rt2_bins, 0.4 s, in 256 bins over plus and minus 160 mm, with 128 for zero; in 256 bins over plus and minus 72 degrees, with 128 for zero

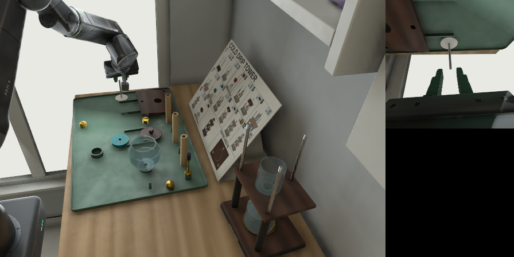R 408 593 118, -8 64 -77, -99 -12 0, 26. Base. Camera 416 -498 734, 19 76 -62, 97 -22 3

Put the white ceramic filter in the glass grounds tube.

0 124 145 108 128 128 128 195 128 128 128
